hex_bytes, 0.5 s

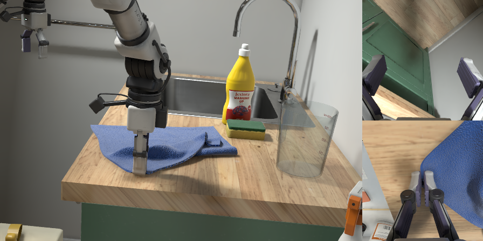R -49 395 902, 0 100 0, 7 0 100, 3. L -425 304 1473, 0 100 0, -68 0 74, 96. Camera 412, 3 31 95, 100 -9 0

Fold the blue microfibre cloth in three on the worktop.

8188457688008017E0F408018048008008007FE000
